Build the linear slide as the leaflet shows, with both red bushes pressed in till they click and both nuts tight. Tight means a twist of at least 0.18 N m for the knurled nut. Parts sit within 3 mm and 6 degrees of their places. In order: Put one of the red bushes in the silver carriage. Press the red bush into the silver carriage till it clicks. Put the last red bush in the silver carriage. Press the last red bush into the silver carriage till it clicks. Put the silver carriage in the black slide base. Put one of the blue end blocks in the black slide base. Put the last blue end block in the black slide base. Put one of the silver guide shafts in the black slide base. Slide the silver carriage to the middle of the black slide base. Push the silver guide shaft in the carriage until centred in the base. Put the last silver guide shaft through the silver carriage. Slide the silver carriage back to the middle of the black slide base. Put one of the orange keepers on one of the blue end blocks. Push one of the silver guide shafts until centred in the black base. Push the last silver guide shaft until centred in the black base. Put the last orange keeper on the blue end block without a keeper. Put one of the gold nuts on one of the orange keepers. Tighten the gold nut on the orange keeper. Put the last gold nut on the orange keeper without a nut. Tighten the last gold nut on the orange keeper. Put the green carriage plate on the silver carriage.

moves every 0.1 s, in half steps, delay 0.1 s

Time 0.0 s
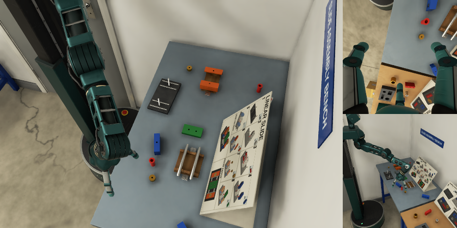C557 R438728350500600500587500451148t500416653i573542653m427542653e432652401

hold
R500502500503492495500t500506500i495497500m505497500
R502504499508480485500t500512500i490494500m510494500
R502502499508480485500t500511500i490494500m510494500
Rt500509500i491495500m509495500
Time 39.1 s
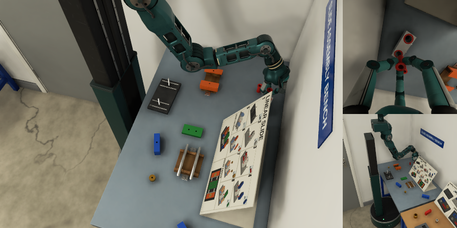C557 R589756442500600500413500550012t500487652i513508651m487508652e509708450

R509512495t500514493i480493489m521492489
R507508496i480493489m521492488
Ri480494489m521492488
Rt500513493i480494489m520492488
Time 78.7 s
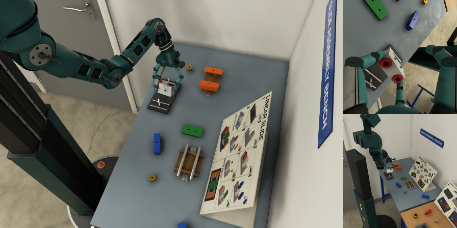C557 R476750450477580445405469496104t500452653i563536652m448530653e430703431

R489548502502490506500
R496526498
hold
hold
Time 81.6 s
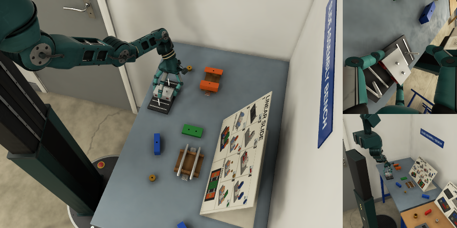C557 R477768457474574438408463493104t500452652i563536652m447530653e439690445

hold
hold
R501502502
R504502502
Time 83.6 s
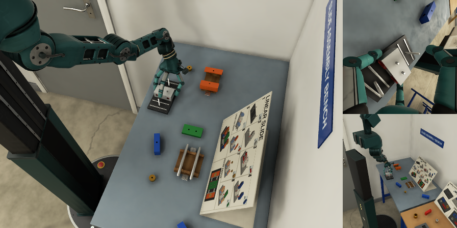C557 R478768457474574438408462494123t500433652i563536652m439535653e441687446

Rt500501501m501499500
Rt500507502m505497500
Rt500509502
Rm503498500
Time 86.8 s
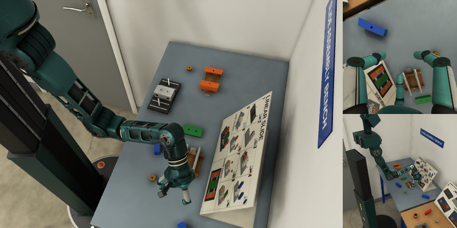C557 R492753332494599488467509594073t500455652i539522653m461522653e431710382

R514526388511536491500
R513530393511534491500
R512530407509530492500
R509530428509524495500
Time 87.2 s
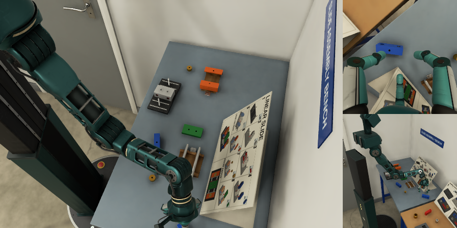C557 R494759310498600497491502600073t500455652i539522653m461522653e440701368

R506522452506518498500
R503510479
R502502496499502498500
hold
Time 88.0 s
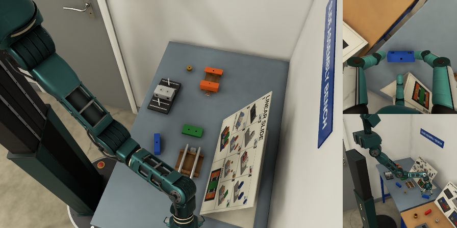C557 R495762304500600500499500600073t500455652i539522653m461522653e444697362

hold
R498518501
R498538501
R498548501
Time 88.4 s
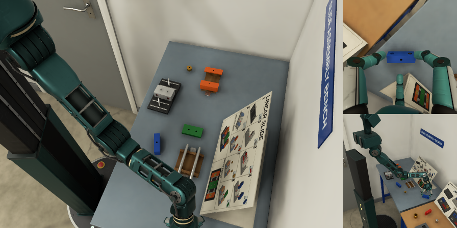C557 R495766304500600500499500600073t500455652i539522653m461522653e444696362

R500540500
R500524500
R500508500
hold
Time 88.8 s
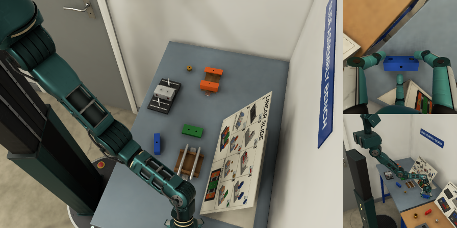C557 R495771304500600500499500600073t500455652i539522653m461522653e445695361

hold
Rt500515501i489494501m511494501
Ri490494501m510494501
Rt500516501i490494501m510494501
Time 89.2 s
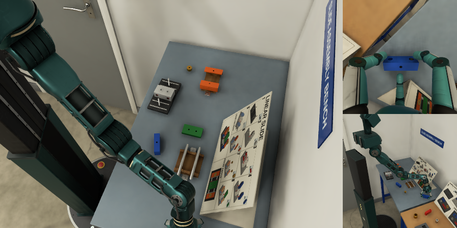C557 R495771304500600500499500600056t500466653i532519654m468519654e445695361

Rt500512499i489493499m511493499
Ri489494499m511494499
Rt500505499
Rt500504499m506497499
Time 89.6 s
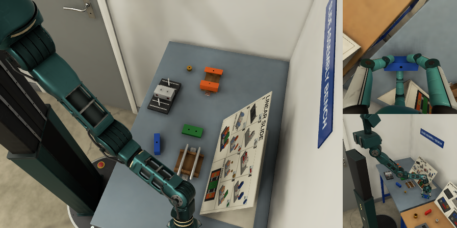C557 R495771304500600500499500600033t500477653i521512653m477513654e445695361

Rt500505499i496498499m508495498
Rt500507499i494497498m512493496
Ri493496498m514492495
Rt500507498i492495496m516491493
Rt500506497i491495496
R501496502t500505496i491495495m516491492
R507474502500498500500
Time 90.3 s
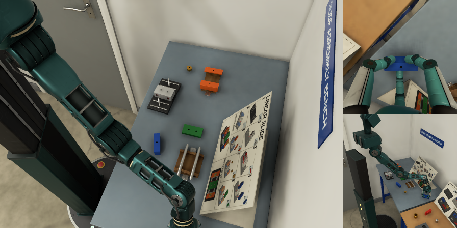C557 R495771304500600500499500600028t500479653i519511652m478513654e445695361

R512448508500496500500
R520428533500494500500
R524424561500490500500
R522432587500488500500
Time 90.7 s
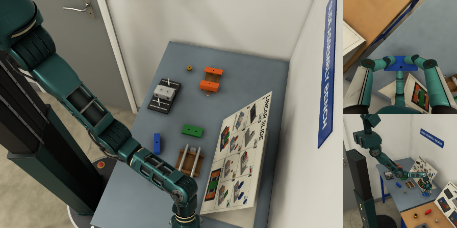C557 R498760308500600500496500600028t500479651i518510652m478513654e443699366

R515444603501488502500
R509458611501488502500
R505468612501488502500
R502474615501488502500
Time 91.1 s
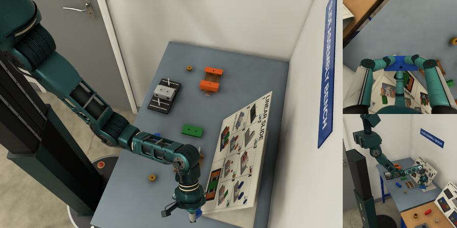C557 R501749329500600499487501599028t500479651i518510652m478513654e440705378

R499478615501488502500
R497482616501488502500
R496486617501486502500
R496488617500486500500
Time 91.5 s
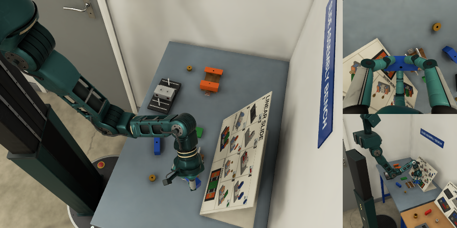C557 R501745353500600499478501598028t500479651i518510652m478513654e436708388

R494490619500488500500
R492492618501488502500
R490494617503488500500
R489496615501488502500
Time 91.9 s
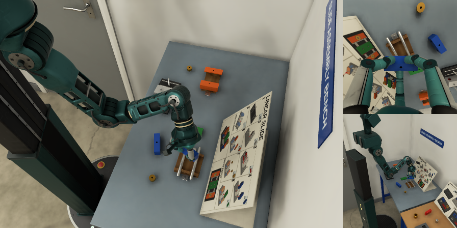C557 R499743375500600499471501596028t500479651i518510652m478513654e433710395

R489498615501488502500
R490500617501488502500
R487502617503488500500
R486502615503488500500
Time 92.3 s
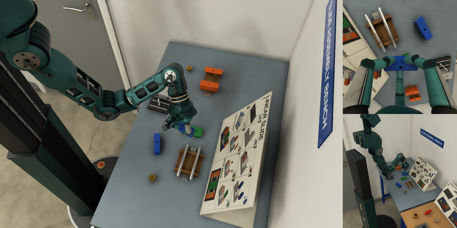C557 R497743402499600499461501592028t500479651i518510652m478513654e431710405

R485504617501488502500
R483506615501488502500
R483508615500488500500
R482510614502488499500
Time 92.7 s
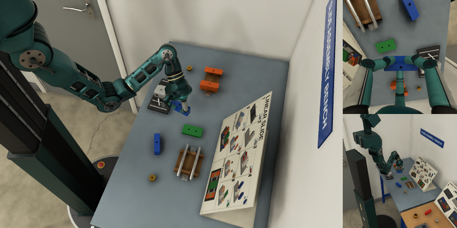C557 R494744423499600499454501589028t500479651i518510652m478513654e431709411

R479512613503488500500
R476514613501488502500
R474516610501488502500
R473520606501488502500
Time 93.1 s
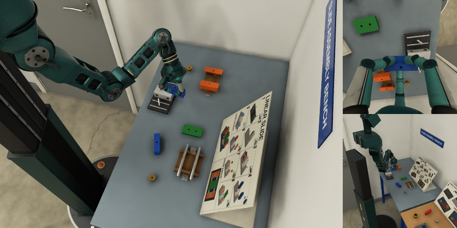C557 R489747450499600498446501584028t500479651i518510652m478513654e431705424

R472522599503488500500
R474520580502490499500
R479516558502494499500
R488510529
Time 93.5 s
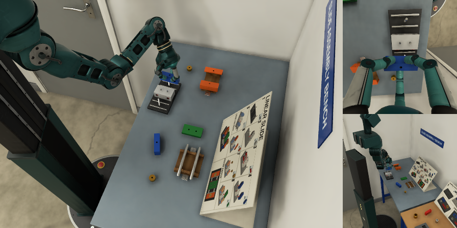C557 R483752468499600498440501580028t500479651i518510651m478513654e431702433

R495502510501498502500
hold
hold
hold
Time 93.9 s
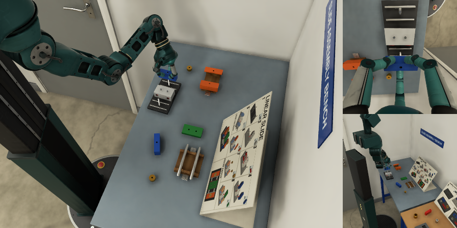C557 R482753471499600499439500579028t500479651i518510651m478513654e431701434

hold
R500506497509496498500
R500512497514494498500
R499516496
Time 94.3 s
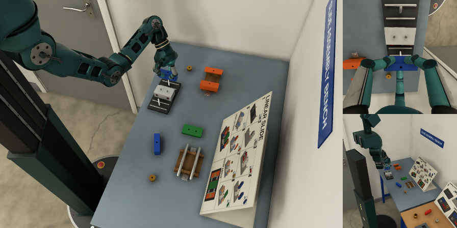C557 R482754471500600504437497578028t500479651i518510651m478513654e429703431

R500516497504498499500
hold
Rt500498502i502501502m504498499
Rt500497503i504502503m507496497
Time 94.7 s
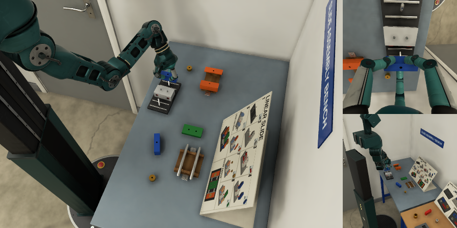C557 R482756471500600506436496577028t500479651i518510652m478513654e429704430

R499500498t500497504i504503504m510494496
R499498498m514492494
Rt500501501i500500501m516491493
Rt500504497i496498497m516491492
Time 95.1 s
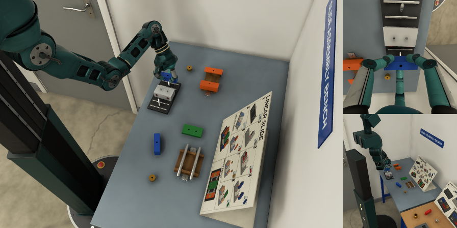C557 R482756470500600506436496577033t500476656i522513656m480512653e429704430

hold
hold
Rt500503498m502499499
R500506500t500505497i493496497m503498499
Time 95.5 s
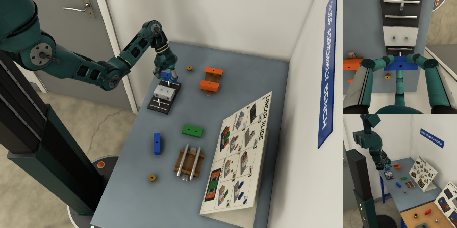C557 R482756471500600505436496577032t500476653i522513654m479512653e429704430

R500520500498500501500t500507496i490494495m505497498
R500530503496500501500t500507496i489494494m509495496
R501534504496502501500i491495495m513493494
R501532504496502501500t500504500i494496498m516491493
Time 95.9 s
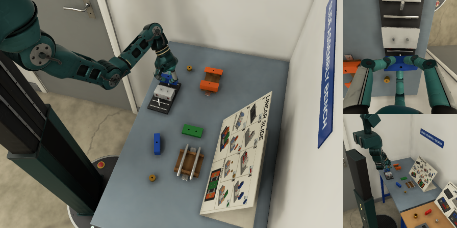C557 R482761471499600503436497577027t500480651i516509650m477513654e429703431

R501524504496500501500
R501516504
R503508503
R501504504t500497501i505503502m507496498
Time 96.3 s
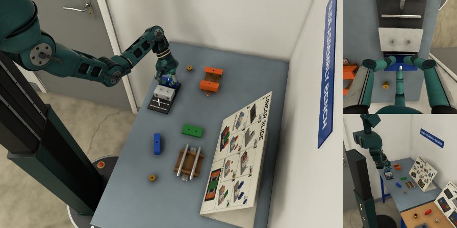C557 R482766471498600501437498577026t500480652i516509651m477513654e431702433

R502502506t500495501i507504503m510494497
Rt500494501i509505503m513492495
R502500506t500495500m516491493
Rt500499500i502501500m516491492
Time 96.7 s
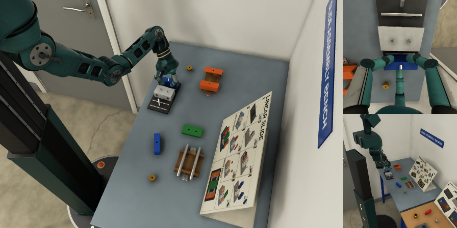C557 R482766472499600501437498577035t500474653i524514654m480511653e431701434

R500502500t500504499i495497498m515491492
R499502496
hold
R499502498t500508498m501500499
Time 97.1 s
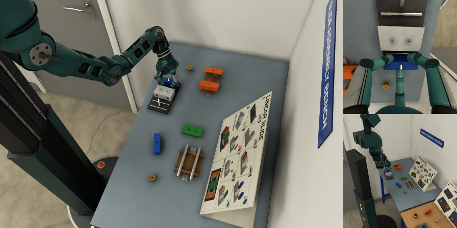C557 R482767472499600501437498577034t500474653i524514654m481511653e431702433

R500504500t500512497
Rt500515496m502499498
Rt500515496m506497498
Ri497498499m509495497
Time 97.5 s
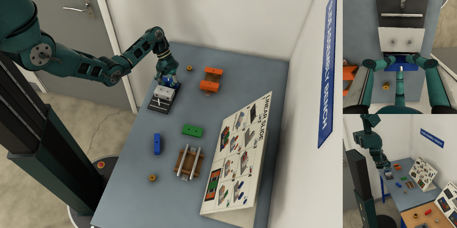C557 R482767471499600501437498578029t500481653i521512653m477513653e431702433

Rt500509496i497498499m513493497
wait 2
Rt500496500m505497498
Rt500494500i497498499m508496497
Rt500492499m510494494
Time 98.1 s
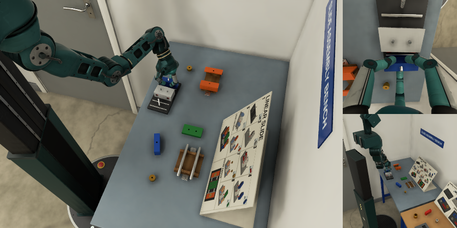C557 R482767471499600501437498578029t500479653i519511653m478513654e431702433

R500498503t500494499m512493494
R500492503t500498499m514492493
R500488500t500504500i496498498m515491493
R500490500
